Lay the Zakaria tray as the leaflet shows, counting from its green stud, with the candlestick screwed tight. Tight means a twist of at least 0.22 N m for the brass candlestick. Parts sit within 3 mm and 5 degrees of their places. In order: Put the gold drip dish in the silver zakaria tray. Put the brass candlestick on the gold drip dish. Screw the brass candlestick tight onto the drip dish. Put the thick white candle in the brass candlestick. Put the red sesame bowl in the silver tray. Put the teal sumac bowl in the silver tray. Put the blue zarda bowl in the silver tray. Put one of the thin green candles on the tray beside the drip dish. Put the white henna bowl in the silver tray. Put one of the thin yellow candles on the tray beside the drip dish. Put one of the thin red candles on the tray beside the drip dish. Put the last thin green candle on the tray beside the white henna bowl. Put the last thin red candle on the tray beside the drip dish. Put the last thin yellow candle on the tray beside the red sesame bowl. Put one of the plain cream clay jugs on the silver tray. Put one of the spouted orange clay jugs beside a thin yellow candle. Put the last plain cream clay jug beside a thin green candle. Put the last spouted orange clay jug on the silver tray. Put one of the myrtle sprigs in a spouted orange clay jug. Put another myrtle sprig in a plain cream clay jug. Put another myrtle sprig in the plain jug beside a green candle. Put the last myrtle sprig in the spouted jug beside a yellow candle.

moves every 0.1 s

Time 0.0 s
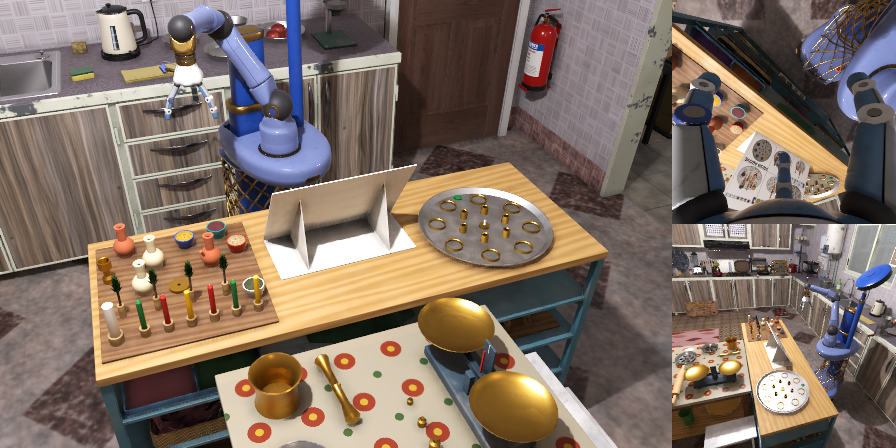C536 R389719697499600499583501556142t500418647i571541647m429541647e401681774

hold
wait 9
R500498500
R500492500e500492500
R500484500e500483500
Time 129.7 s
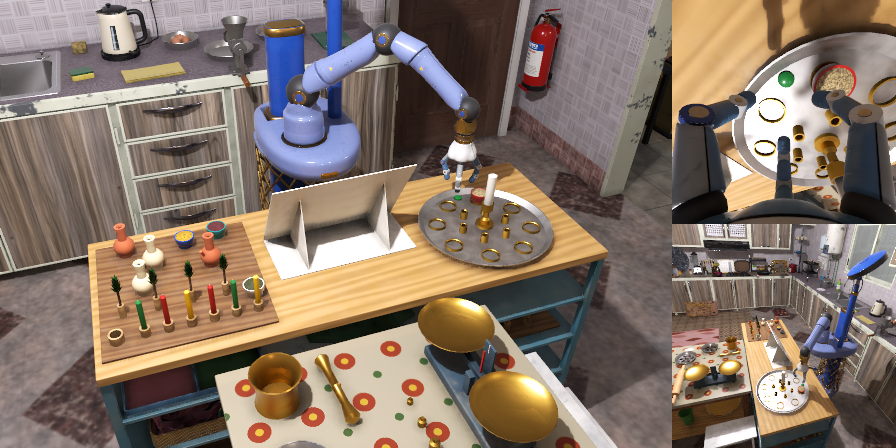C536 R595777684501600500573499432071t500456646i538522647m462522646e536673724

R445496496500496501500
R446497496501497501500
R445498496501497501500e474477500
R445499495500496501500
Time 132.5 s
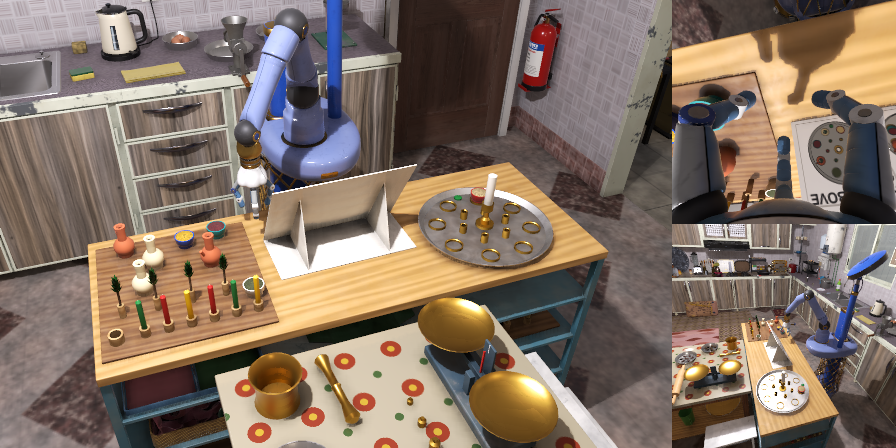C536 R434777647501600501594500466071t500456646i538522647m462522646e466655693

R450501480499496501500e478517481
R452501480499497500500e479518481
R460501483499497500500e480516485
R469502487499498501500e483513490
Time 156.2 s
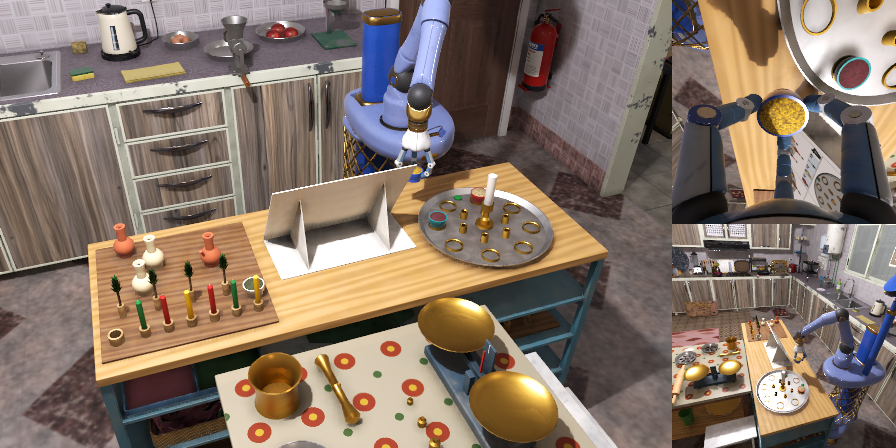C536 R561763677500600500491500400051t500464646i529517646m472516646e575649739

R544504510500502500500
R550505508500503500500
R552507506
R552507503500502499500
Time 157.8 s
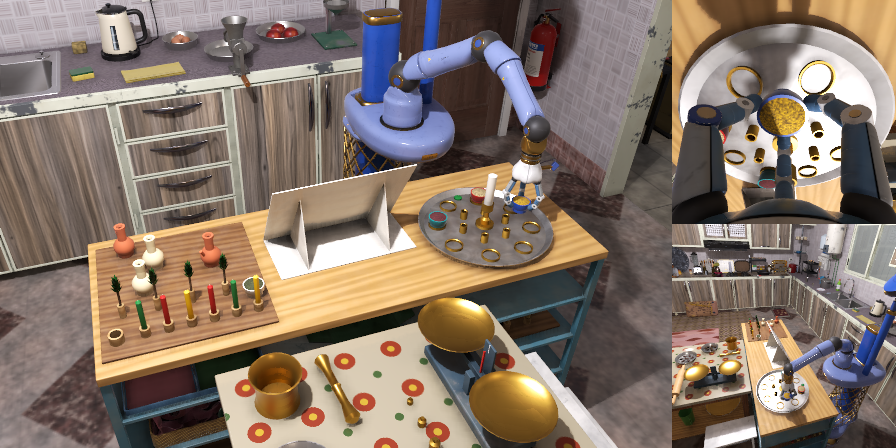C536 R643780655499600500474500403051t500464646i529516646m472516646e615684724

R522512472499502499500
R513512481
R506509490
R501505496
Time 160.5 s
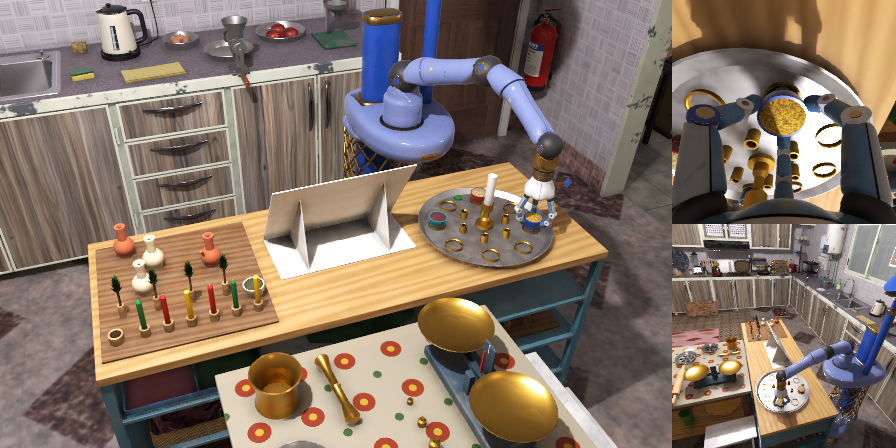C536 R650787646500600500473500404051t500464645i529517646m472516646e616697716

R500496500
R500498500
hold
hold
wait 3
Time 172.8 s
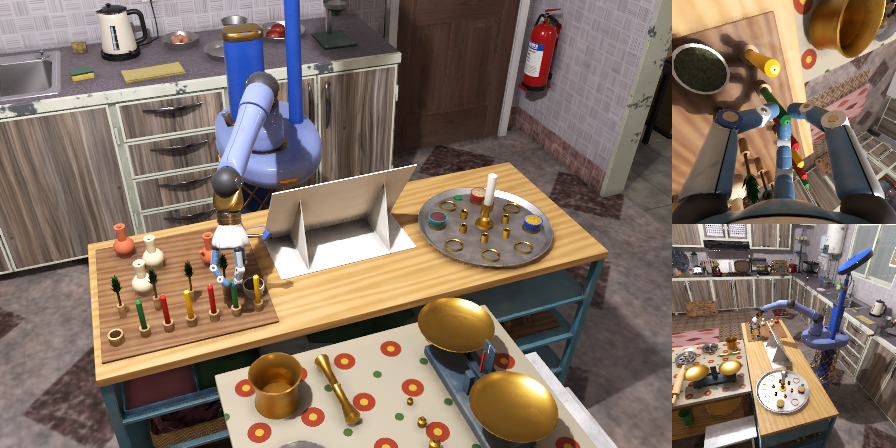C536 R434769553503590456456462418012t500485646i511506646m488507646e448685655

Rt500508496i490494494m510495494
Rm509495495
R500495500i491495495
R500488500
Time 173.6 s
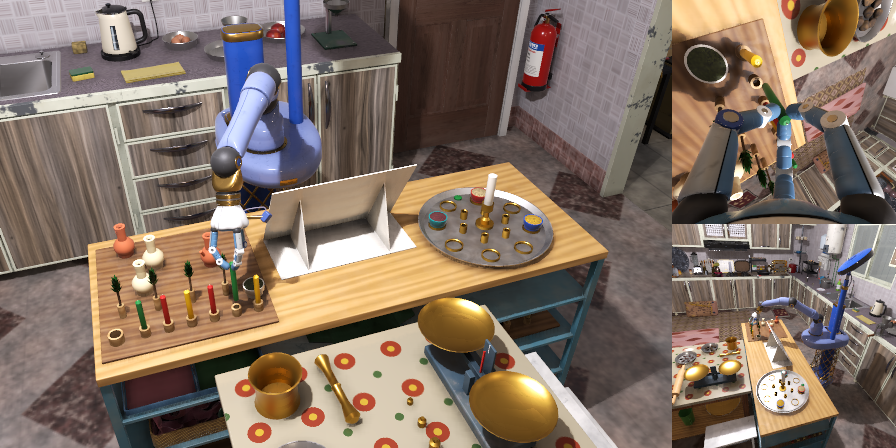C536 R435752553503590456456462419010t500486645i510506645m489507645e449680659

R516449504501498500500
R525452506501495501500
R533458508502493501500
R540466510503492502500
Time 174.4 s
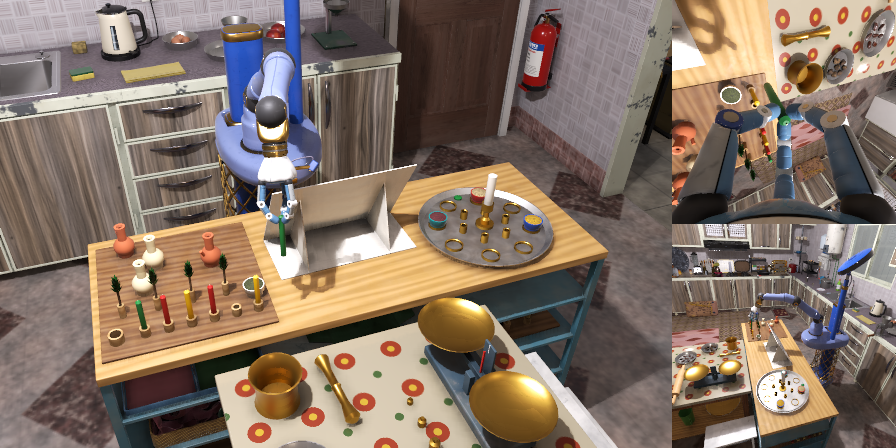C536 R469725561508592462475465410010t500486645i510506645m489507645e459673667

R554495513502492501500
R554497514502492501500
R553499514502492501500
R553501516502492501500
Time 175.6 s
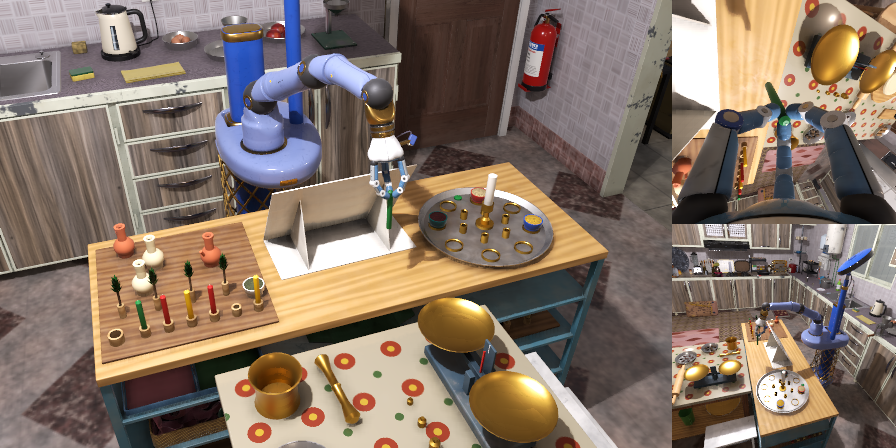C536 R536725589516595473509471405009t500486645i510505645m489507645e484680675

R542501535501492500500
R541501537501492500500i491497495m508495496
R540501538501492500500
R538502540501492500500
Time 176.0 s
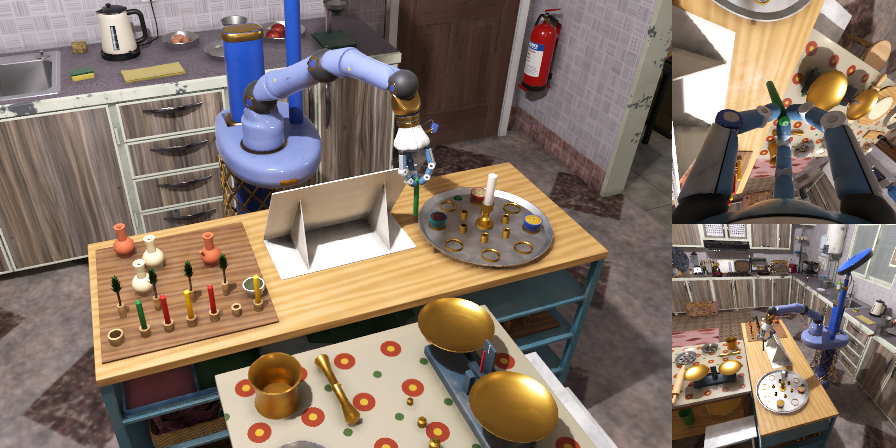C536 R554726605519595475521472406009t500486645i510506645m488506645e491679683

R535502542502492500500
R534502544502492500500
R533503544501492500500
R533505544501492499500
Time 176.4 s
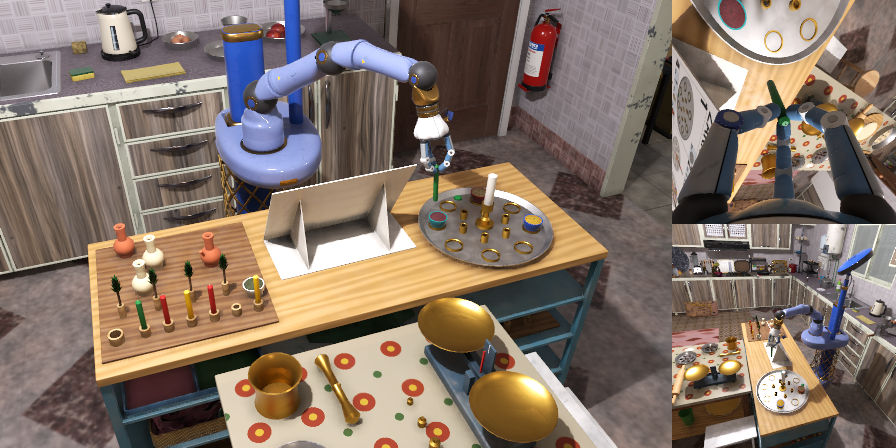C536 R569727625521596479532473409009t500486645i509506645m488506645e496677692

R532507543501492499500
R531510544501492500500
R531514543501492500500
R530519542501492499500i493496496
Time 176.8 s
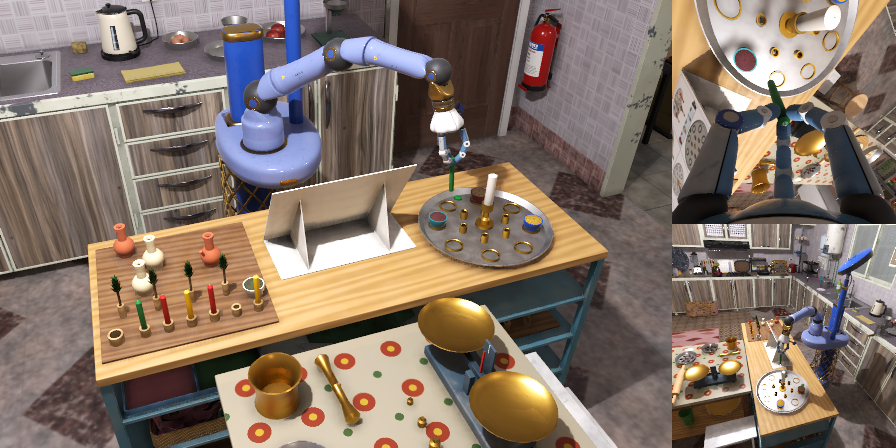C536 R583733643524596483542474413009t500486645i509506645m488506645e501678700

R528525538501492499500
R525532535501491499500e513509517
R521540528501493499500
R515544520500496499500
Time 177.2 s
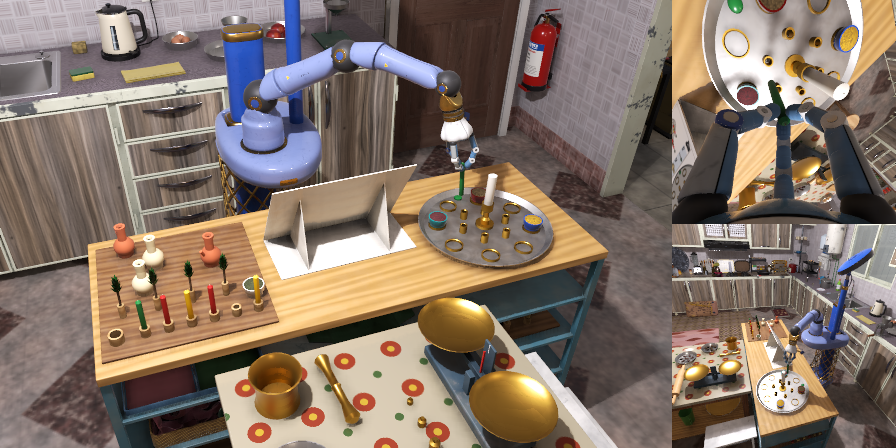C536 R593748657526596487551475418009t500486645i510506645m488506645e506682707

R508541511500498499500
R503533505
R501523502
R500512500
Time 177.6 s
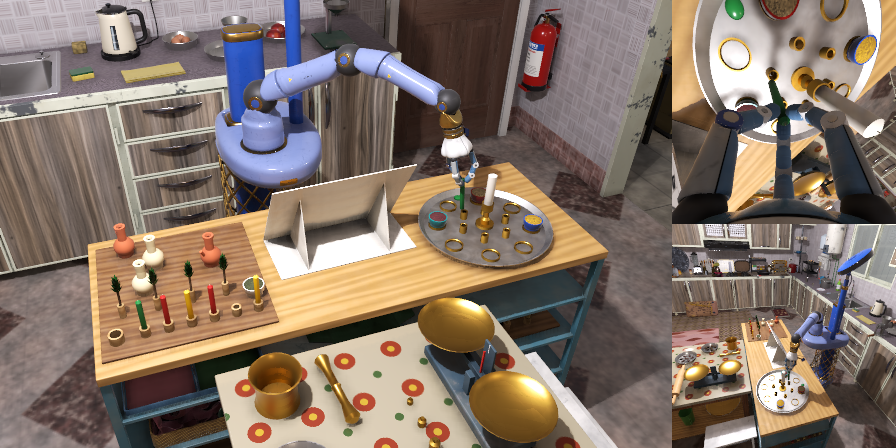C536 R595761659527595487552475419009t500486645i510506645m488506645e509685708

R500504500
R499501500
hold
hold
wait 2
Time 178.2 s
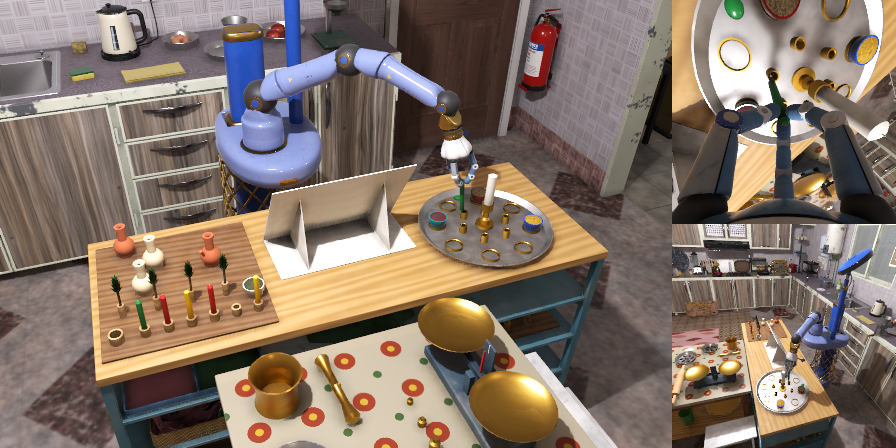C536 R595762659527595487552474419009t500486645i510506645m488506645e509685708

R502500500500500501500
R504500500500500502500
R506501501500500503500i493496497m510496495
R505500502500500503500
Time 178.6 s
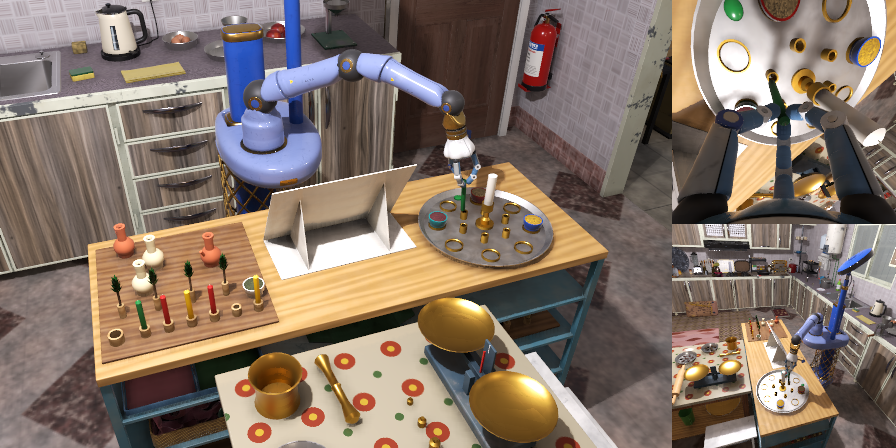C536 R596762660524596487553476419009t500486645i510506645m488506645e511689707

R505501502500500503500
R506501501500500503500
R508500500500500502500
R508500500500500502500
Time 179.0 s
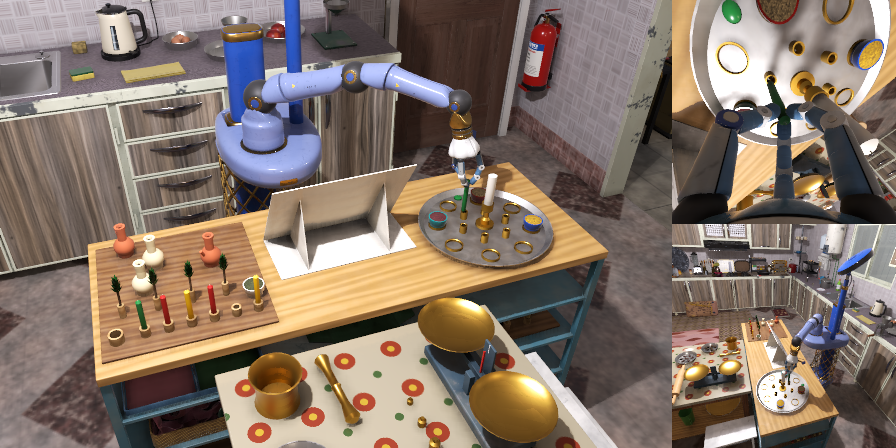C536 R599762660520597487554478419009t500487645i510506646m489507645e513697705

R505501502500500503500
R503502503500500503500
R501502502
R500503501
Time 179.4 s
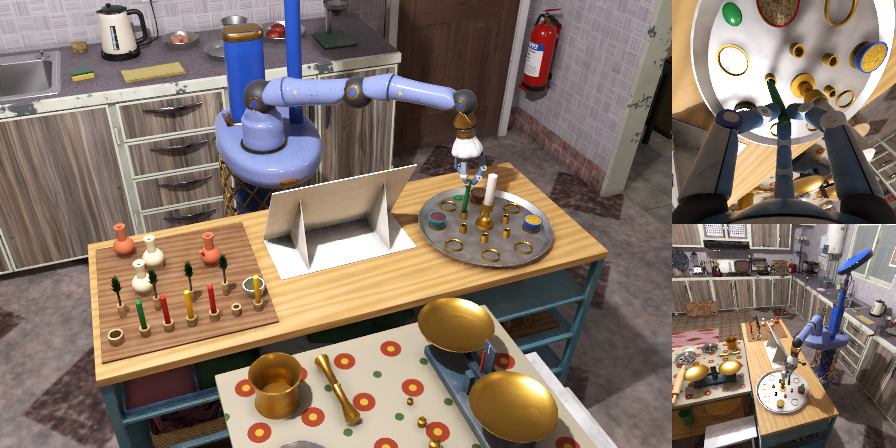C536 R600763661517598487554480419009t500487645i510506646m489507645e515708701

R499503500
R500504500i491497495m508495495
R500505500
R500505500
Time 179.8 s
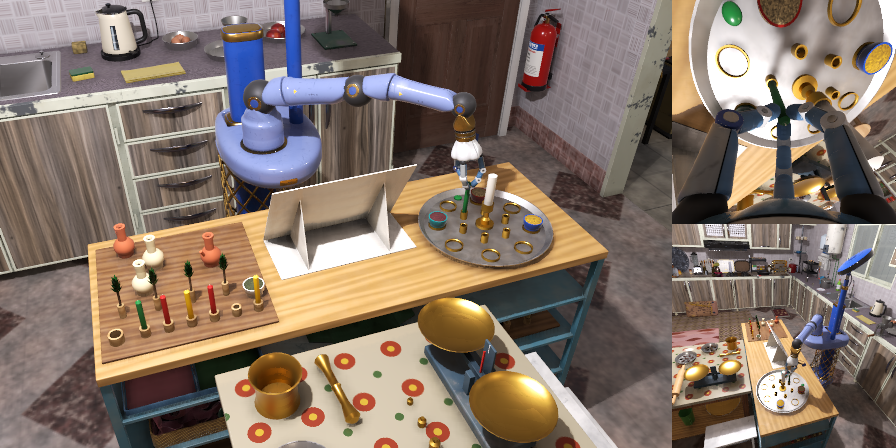C536 R600765661517598487555480419009t500487645i510506645m488506645e515707702

R500504500
R500505500
R500505500
R500504500
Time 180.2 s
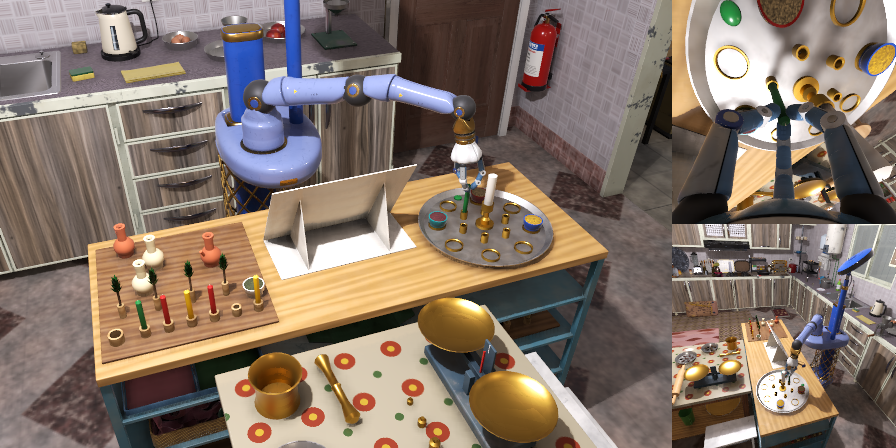C536 R600768661517598487555480419009t500487645i510506645m488506645e515707702

R500504500
R500505500
R500505500i493496496m509496495
R499505500
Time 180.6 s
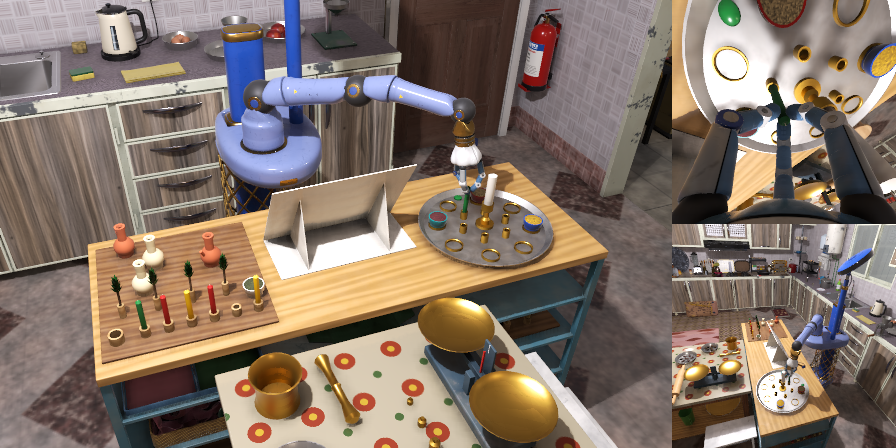C536 R600770661517598487555480419009t500487645i510506645m488506645e515707702

R499505500
R500504500
R500505500
R500499499
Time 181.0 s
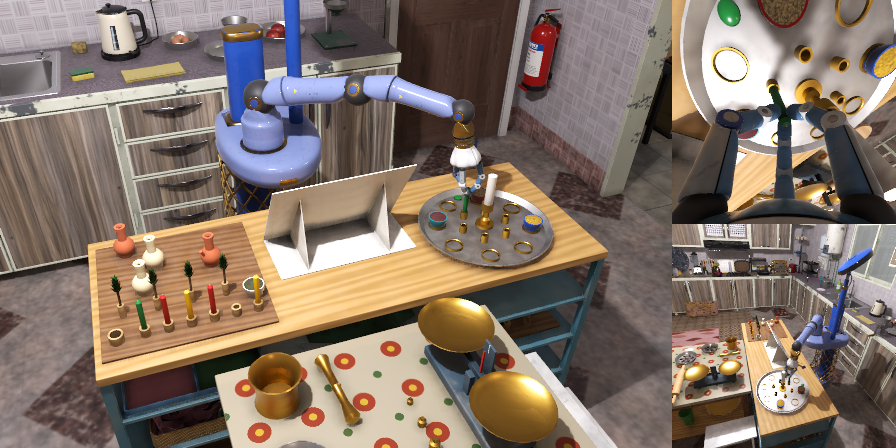C536 R600771661517598487555480419009t500487645i510506645m489507645e515707703

hold
hold
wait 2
R500500500
Rt500503499i496498498m504497498
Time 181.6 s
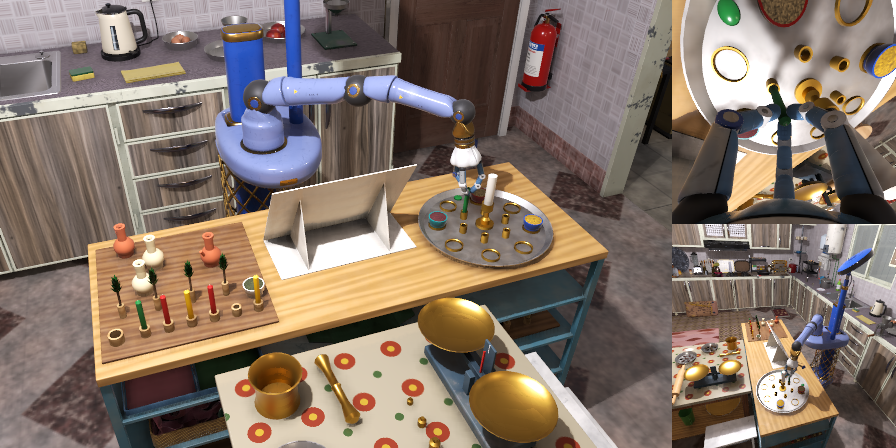C536 R600771661517598487555480419009t500487645i510506645m489507645e515707703

R499499500t500499500i499500500m501500500
R499498500i501500500m499501500
R500498500t500498500i501501500m499501500
Rt500498500i502501500m498501500
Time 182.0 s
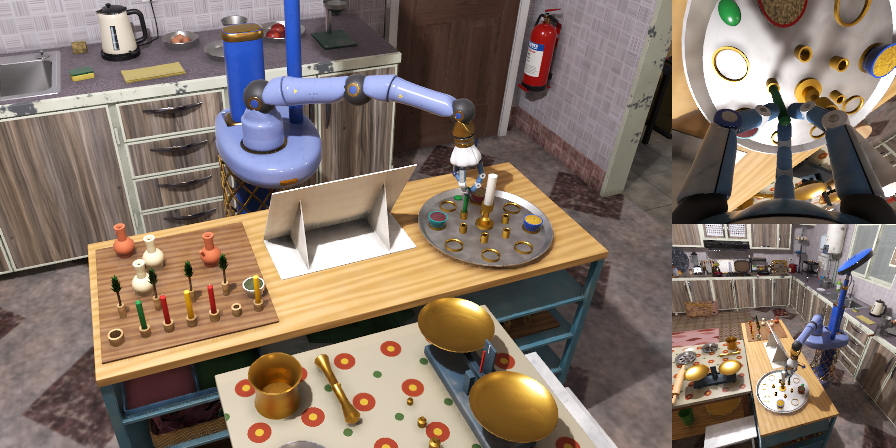C536 R600770661517598487555480419013t500485645i512507646m487508645e515707703

R500499500t500497500i502502500m498501500
R500495500t500491500i509505500m492504500
R500490500t500485501i514508501m486507501
R497482499t500481501i518510501m482510501
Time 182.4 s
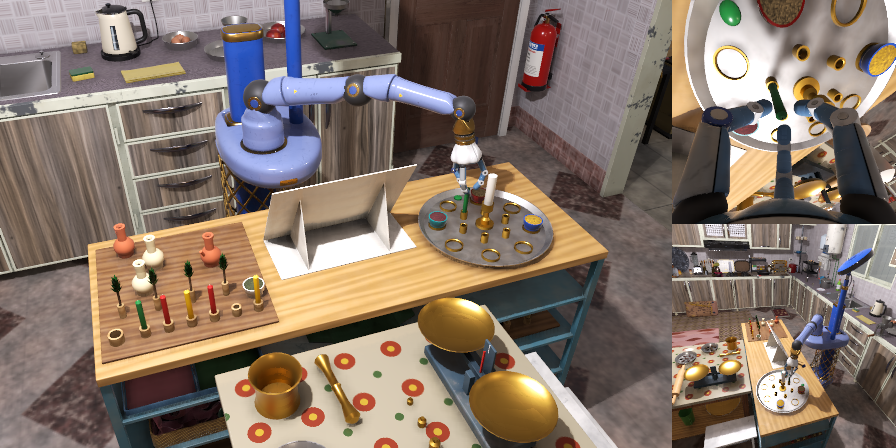C536 R600767661517598487555480419035t500473646i521512646m478513646e515707702

R492474499t500481501i518511501m482511501
R484466498501499501500t500486500i514508500m487508500
R477462496502498501500t500492500m492504500
R472460494
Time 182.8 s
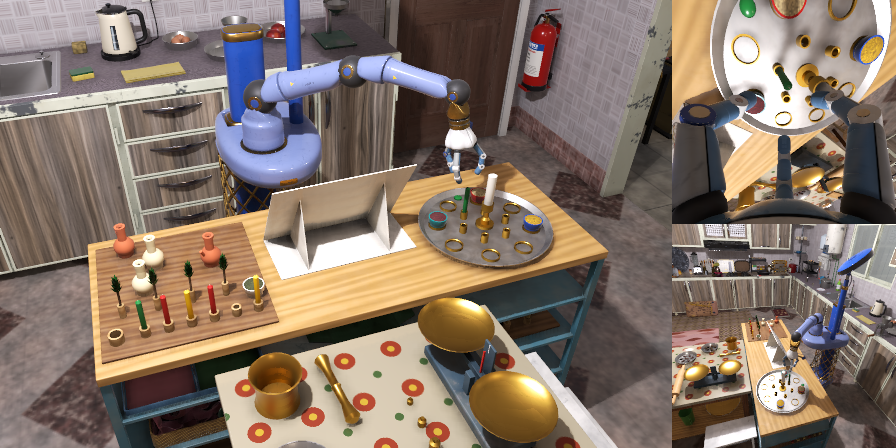C536 R593753660517598489556481419070t500457646i537522647m463522646e511693704

R469459494502499501500
R468459495502499502500
R469461494502499502500
R465465493502498501500
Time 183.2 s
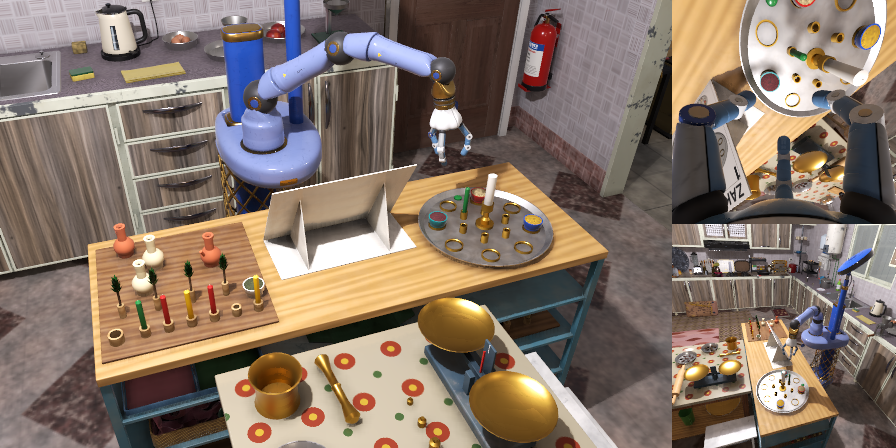C536 R579735657516598492558484420072t500456646i538522647m462522646e502676706

R459472492503498501500
R456478492503499502500
R457481491502499502500
R462484492502499502500
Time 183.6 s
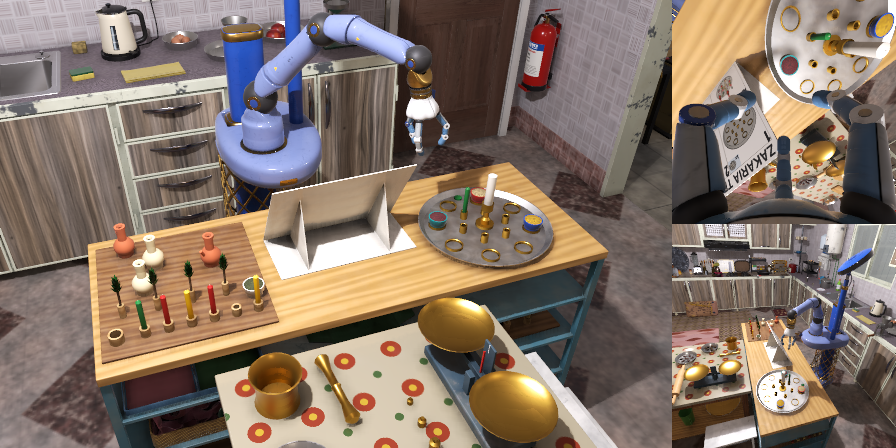C536 R561726654516599495560487421072t500456646i538522647m462522646e489662708

R469488494
R480492496501499501500
R491496498e497497503
hold
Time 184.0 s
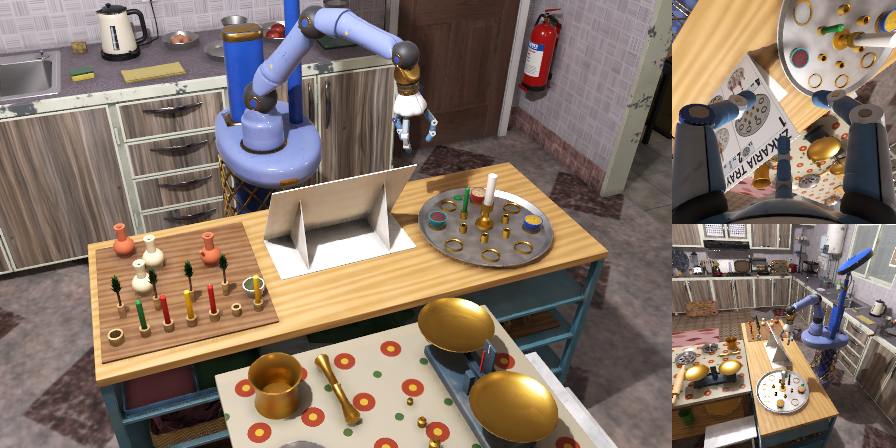C536 R554723652515599497561488421072t500456646i538522647m462522646e483657709

hold
hold
B500497500
B500488500
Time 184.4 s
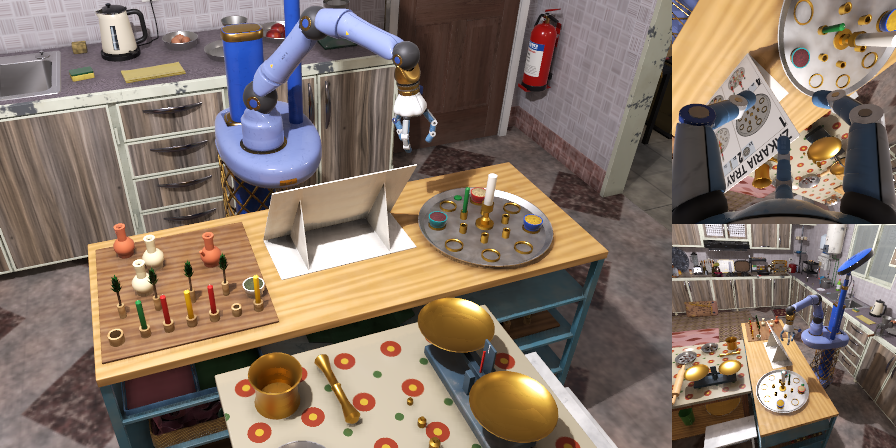C536 R553723652514599497561489421072t500456646i538522647m462522646e483657709

B500475500
R497499499 B500463499
B500454499
B500448499
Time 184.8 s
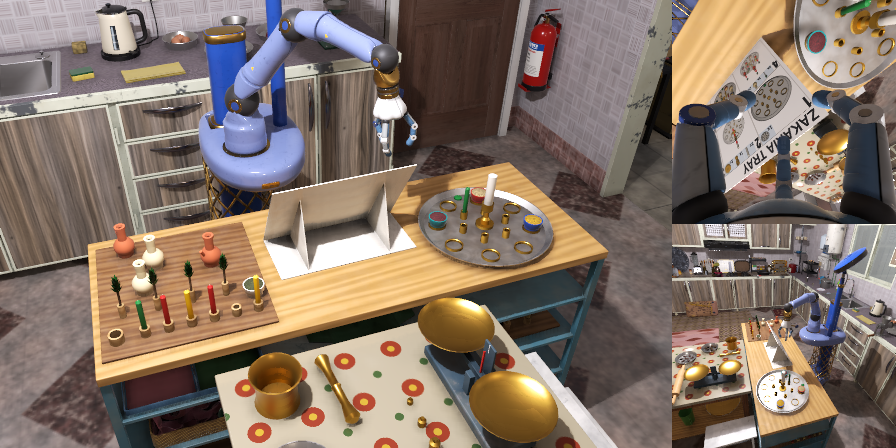C536 R537723646514599497560489421072t500456646i538522647m462522646e469657704

B500445499
B500447499
B500451499
B500460499
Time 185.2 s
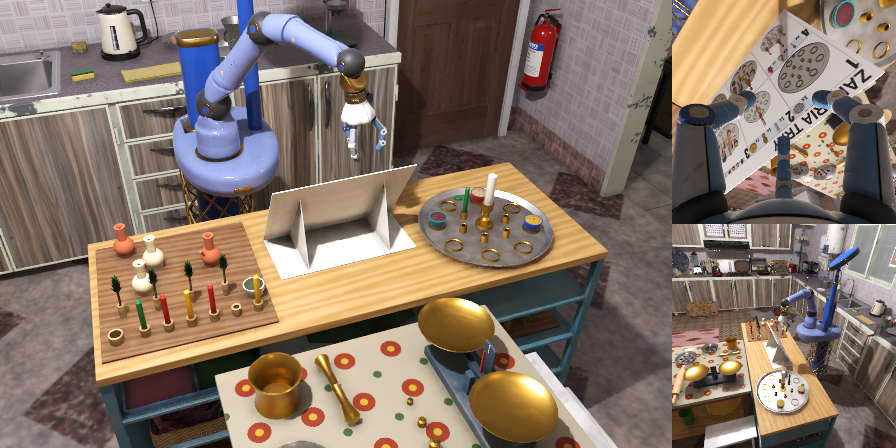C536 R515723639515599497560488421072t500456646i538522647m462522646e448657696

B500471500
B500483500
hold
hold
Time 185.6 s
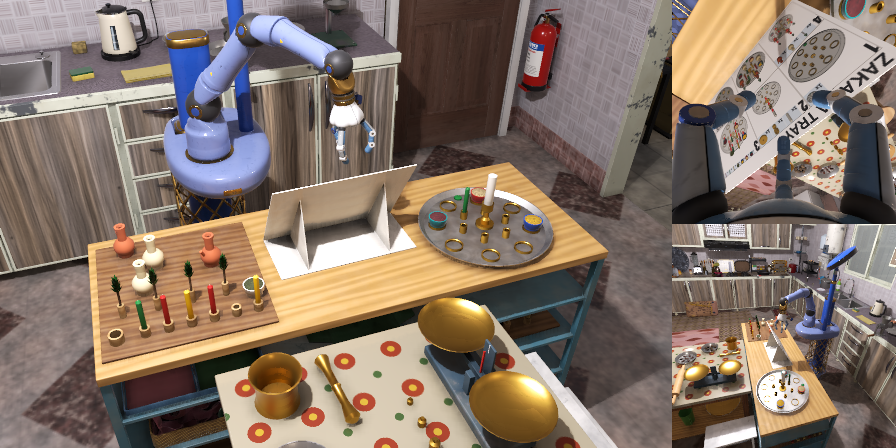C536 R510723637515599497560488421072t500456646i538522647m462522646e440657694

hold
hold
R499489499
R499478499501499500500
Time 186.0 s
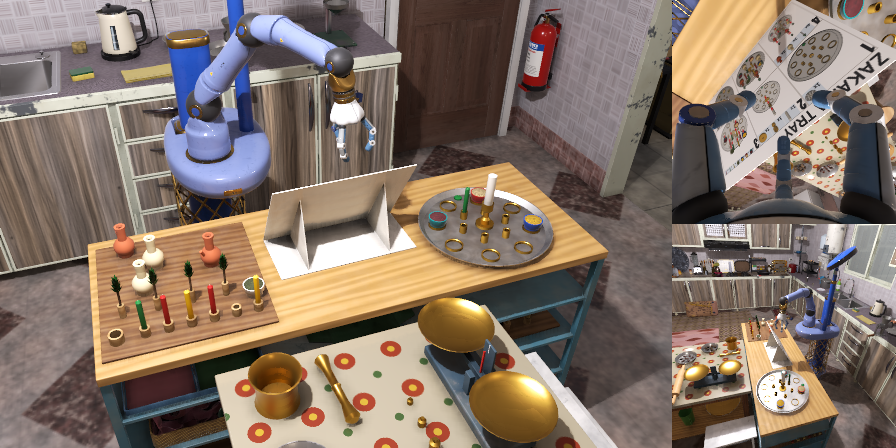C536 R510720637515599497560489421072t500456646i538522647m462522646e440657694

R494467495
R488462489502499501500
R479466480502499501500
R471476470502499501500
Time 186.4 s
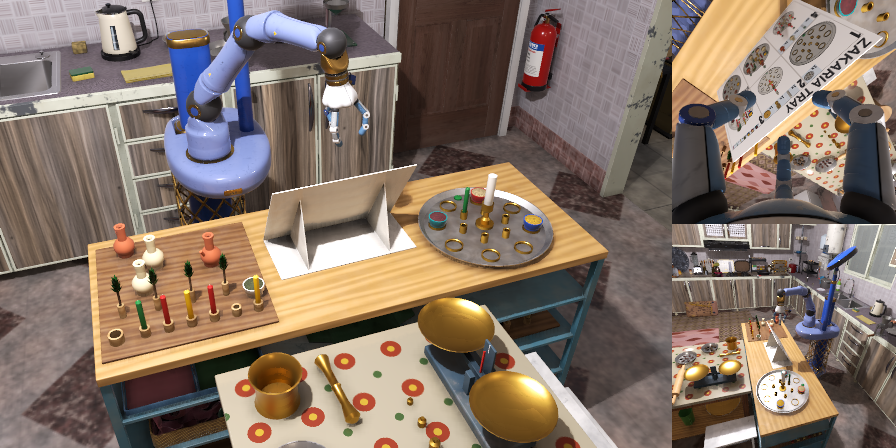C536 R503705630514599499562491422072t500456646i538522647m462522646e438658689

R465489464502498501500
R462501463502498501500
R462509463502499500500
R461512462502499500500
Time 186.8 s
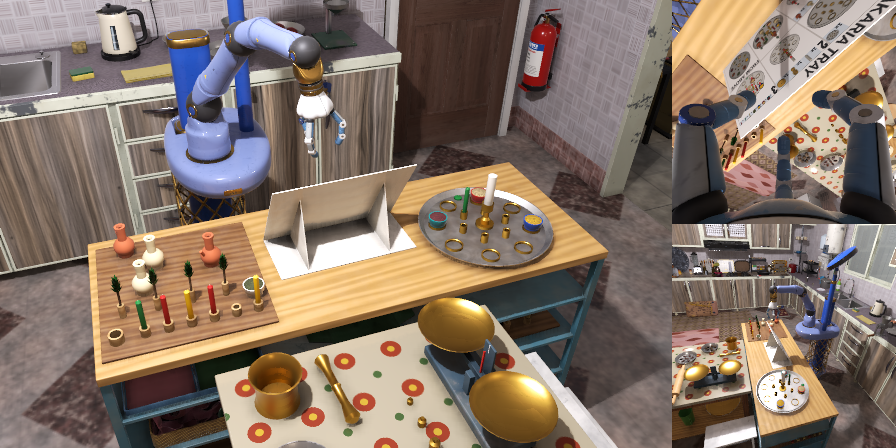C536 R487706614514599503563493423072t500456646i538522647m462522646e434659680

R462513463502498501500
R463515463
R463517463501499501500
R463518464502499501500
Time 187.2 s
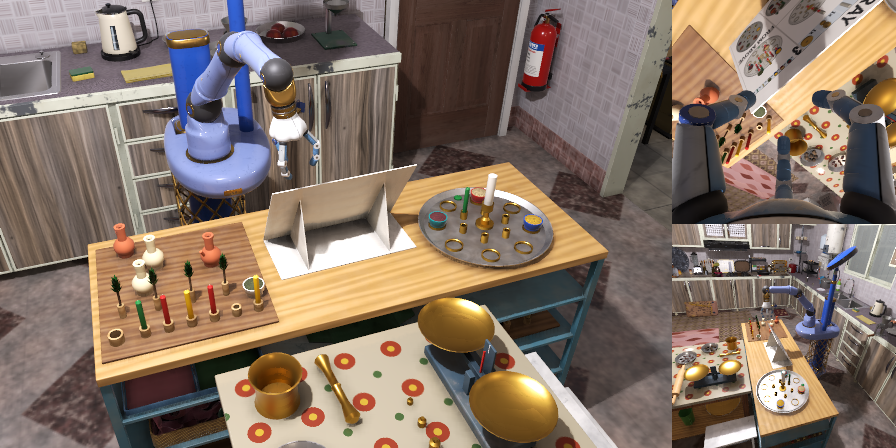C536 R471713599513599506565496424072t500456646i538522647m462522646e430663670

R464519464
R465521464501499500500
R465523466501498500500
R467528467502498501500
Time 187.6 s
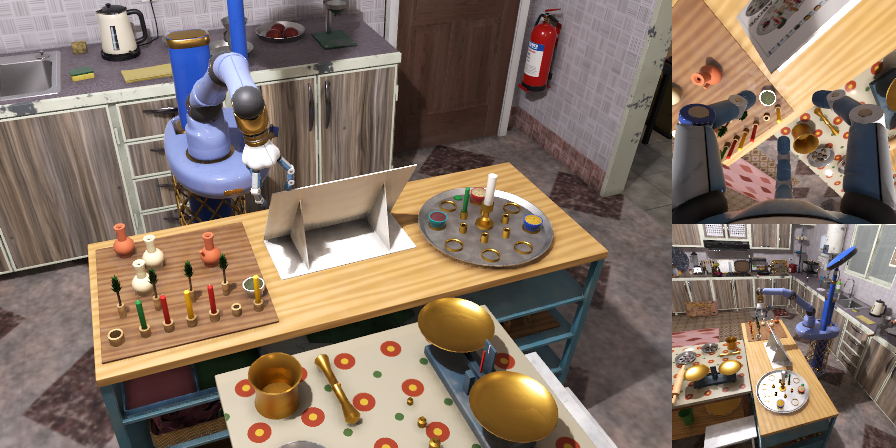C536 R455723584512599509567499426072t500456646i538522647m462522646e425671657

R473535472
R478542477501499501500e496522482
R483546483501498500500e499520486
R487550486501498500500
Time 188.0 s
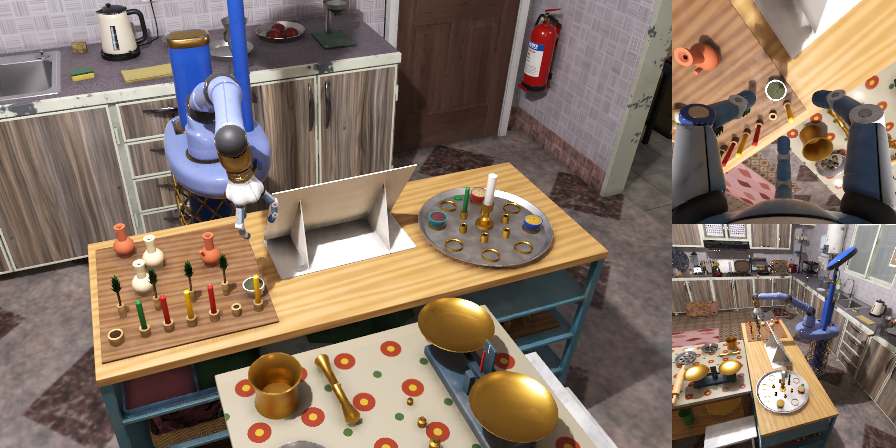C536 R446742574511599512569501428072t500456646i538522647m462522646e422682647

R490552490501499501500
R493553493501499501500
R496553495
R497552497500500500500
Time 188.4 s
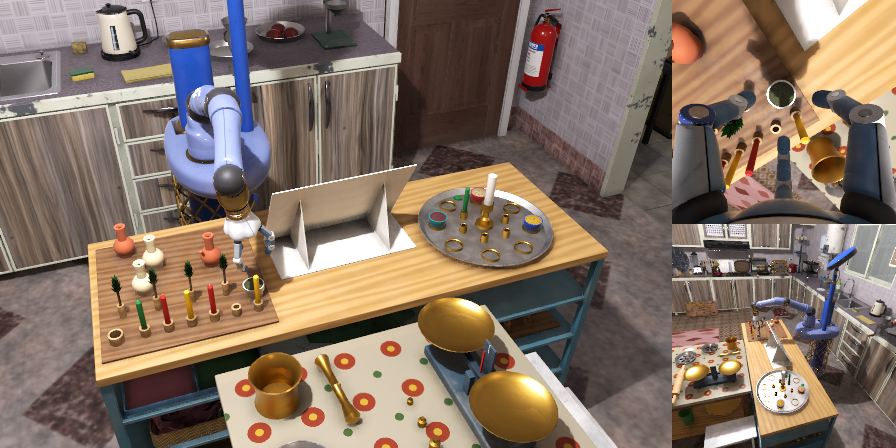C536 R443765572510598514570503428072t500456646i538522647m462522646e422690643

R498544499
R499535499
R500524500
R500514500
